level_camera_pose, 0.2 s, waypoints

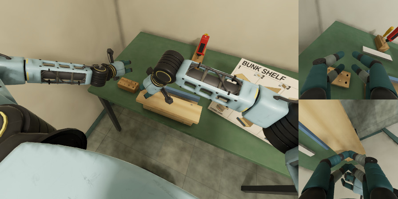R -1 450 344, -25 91 34, -80 0 -59, 0, tips 18 -4 129, 19 5 131, -19 5 130, -19 -4 130. L -122 484 537, 34 48 81, 93 -27 -23, 17, tips 18 16 131, 19 -16 131, -19 -17 132, -19 16 131. Base. Head 27 56. Camera 669, 0 83 55, 100 0 0
R500612336475591534420500441000t500500500i500500500m500500500r500500500 L469621384534548581593473477017t500500500i500500500m500500500r500500500 B500500500 E500500

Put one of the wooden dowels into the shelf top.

R500612336475591534419500441000t500531474i500455453m500456454r500544454 L469634382535548581593491465017t500501500 B499500500 E496500
